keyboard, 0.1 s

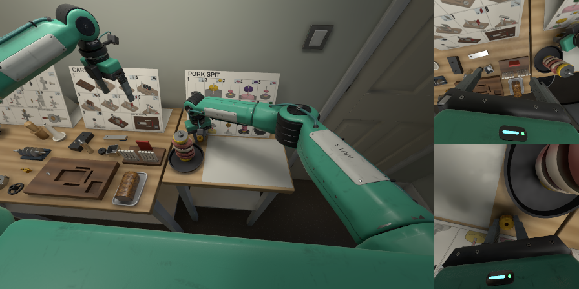R -84 606 513, 0 100 0, -93 0 -38, 31. L -356 339 498, 0 100 0, 91 0 -40, 110. Base. Head 5 52. Camera 622, 0 79 62, 100 0 0

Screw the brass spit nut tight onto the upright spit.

R> r4 x7
